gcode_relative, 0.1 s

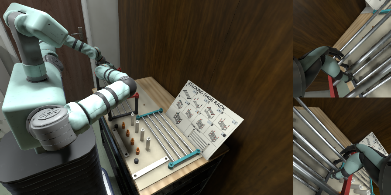R 406 186 183, 0 -1 -100, 100 -6 0, 64, tips 13 1 105, 20 78 105, 5 78 105. L 420 450 184, 0 -1 -100, -100 6 0, 64, tips 12 -1 104, 20 -78 105, 6 -77 105. Base. Camera 125 -619 783, 41 69 -60, 88 -47 7

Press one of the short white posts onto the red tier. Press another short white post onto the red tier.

T1 G91 G1 X0.5 Y-4.6 Z5.1 A-0.1 B0.0 C0.5 S64.6
T2 G91 G1 X0.9 Y-12.8 Z4.3 A0.0 B0.0 C-0.8 S63.6
